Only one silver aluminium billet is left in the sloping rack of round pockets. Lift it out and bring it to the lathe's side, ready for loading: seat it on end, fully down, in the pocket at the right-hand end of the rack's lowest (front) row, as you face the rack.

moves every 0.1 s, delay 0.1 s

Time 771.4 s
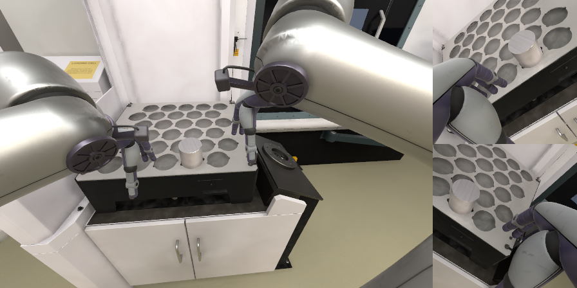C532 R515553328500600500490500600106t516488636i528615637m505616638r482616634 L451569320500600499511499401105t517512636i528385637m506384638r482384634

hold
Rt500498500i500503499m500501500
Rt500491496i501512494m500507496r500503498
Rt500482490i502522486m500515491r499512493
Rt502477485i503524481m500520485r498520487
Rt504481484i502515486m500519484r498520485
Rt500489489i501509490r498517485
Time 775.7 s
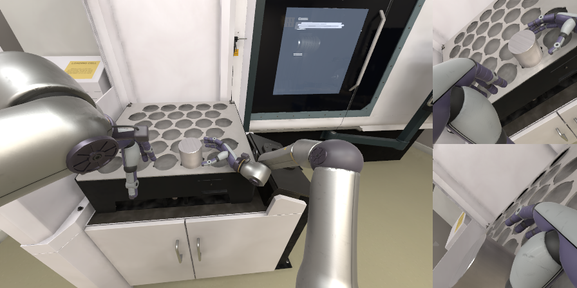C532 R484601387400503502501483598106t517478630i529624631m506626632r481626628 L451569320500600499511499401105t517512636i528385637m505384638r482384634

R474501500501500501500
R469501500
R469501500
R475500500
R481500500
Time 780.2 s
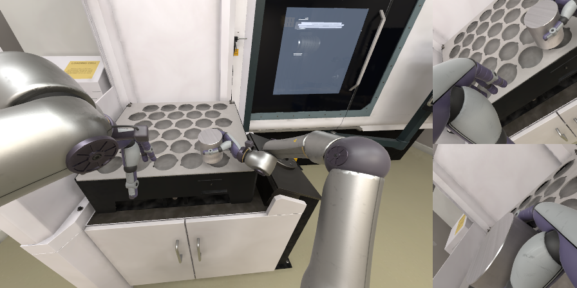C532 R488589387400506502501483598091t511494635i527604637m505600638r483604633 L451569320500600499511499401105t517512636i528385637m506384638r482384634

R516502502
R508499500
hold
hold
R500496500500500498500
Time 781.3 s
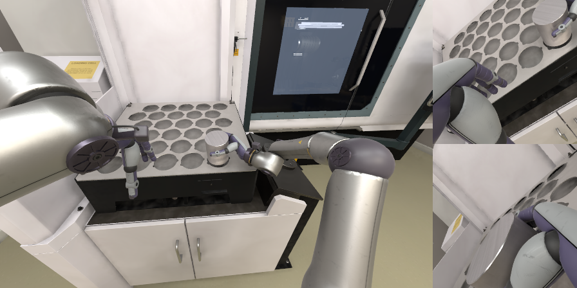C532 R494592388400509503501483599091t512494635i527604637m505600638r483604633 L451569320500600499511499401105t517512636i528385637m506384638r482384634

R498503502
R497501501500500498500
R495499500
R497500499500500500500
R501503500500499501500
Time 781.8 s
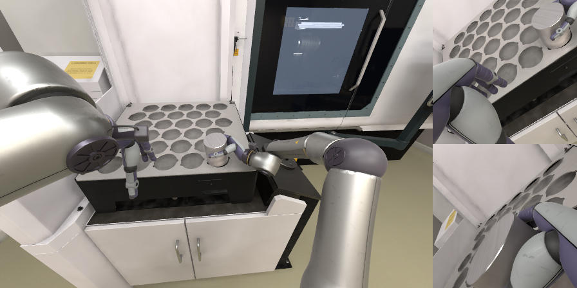C532 R492596390401511503501486599091t511494635i527604637m506600638r483604633 L451569320500600499511499401105t517512636i528385637m506384638r482384634

R504505501500499503500
R506506501501499505500
R506507501501499504500
R505505501500499503500
R503502500500499501500
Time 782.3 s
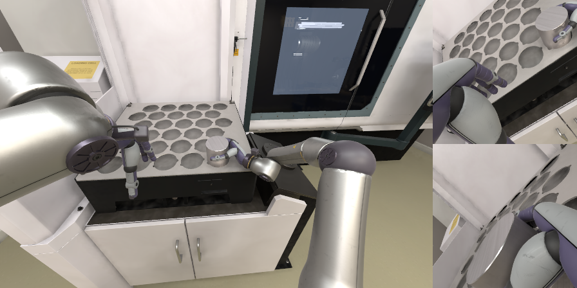C532 R494600391400503502501485599091t512494635i527604637m505600638r483604633 L451569320500600499511499401105t517512636i528385637m505384638r482384634

hold
hold
R501504500499500500500t502519503i498478501m500488499r500495501
Rt501507501i499493501m500496500r500498500
R502503500t499500500i500501500m500501500r500501500
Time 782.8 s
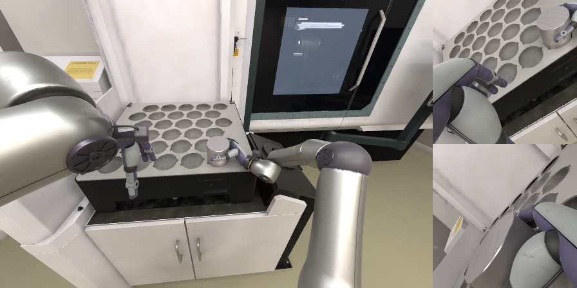C532 R495600391400500501501484599092t514493635i527604637m505600638r483604633 L451569320500600499511499401105t517512636i528385637m505384638r482384634

R502502500498500498500t499500500m500501500r500501500
R503501500t500499500i500500501m500501500r500501500
R504501500t501499500i500501500m500501500r500502500
R505500500t502496500i500504500m500506499r500505500
R506499499t504493499i501508500m500514499r499510500
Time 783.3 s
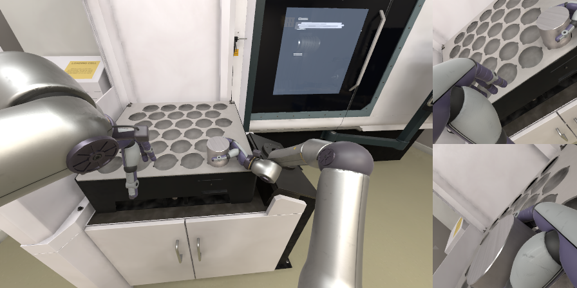C532 R496599390400500501501485599099t512490635i528608637m505603638r483607633 L451569320500600499511499401105t517512636i528385637m506384638r482384634

R510495497t505489496i501512497m500518497r499513498
R514490496t504486493i501513494m500517494r499514495
R520482493t500488492i501513492m500513492r499509495
R525477490t496496496i501510493m500508494r499508494
R528475487t499500499i500504497r499506496
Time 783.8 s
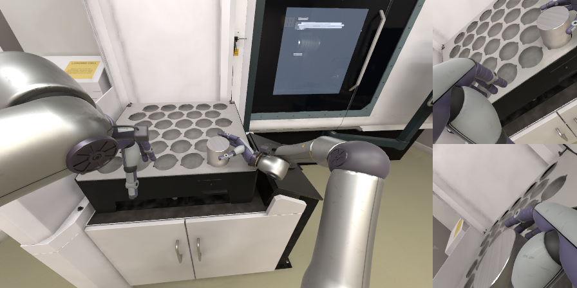C532 R502593389400501501501485599106t517473628i530625632m505626632r482624629 L451569320500600499511499401105t517512636i528385637m505384638r482384634

R529474486i500500499
R529475485
R530477485t501500500
R525481487
R519485490
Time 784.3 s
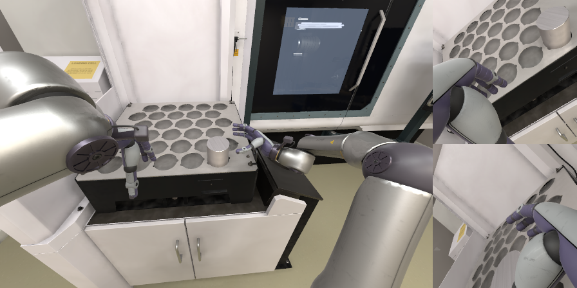C532 R518580381400501501501486599106t516473627i530629628m505630629r481630625 L451569320500600499511499401105t517512636i528385637m505384638r482384634

R510492495
R503497498
hold
R500500500
hold
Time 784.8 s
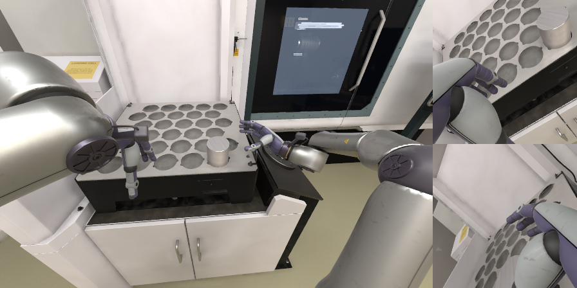C532 R523576378400501501501486599106t517474627i530629628m506630629r481630625 L451569320500600499511499401105t517512636i528385637m505384638r482384634

hold
hold
hold
hold
hold
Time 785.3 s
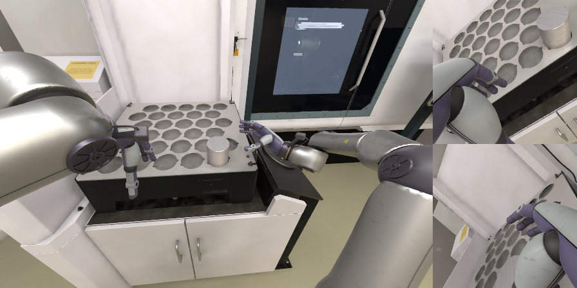C532 R523576378400501501501486599106t517474627i530629628m506630629r481630625 L451569320500600499511499401105t517512636i528385637m505384638r482384634

hold
hold
hold
hold
hold
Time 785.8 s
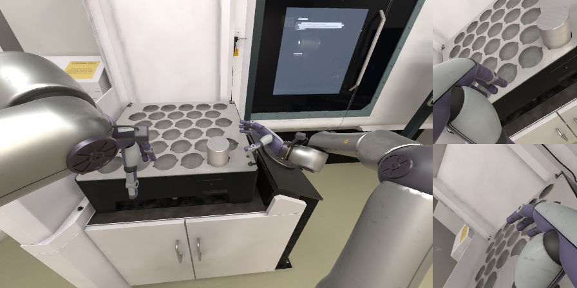C532 R523576378400501501501486599106t517474627i530629628m505630629r481630625 L451569320500600499511499401105t517512636i528385637m506384638r482384634

done
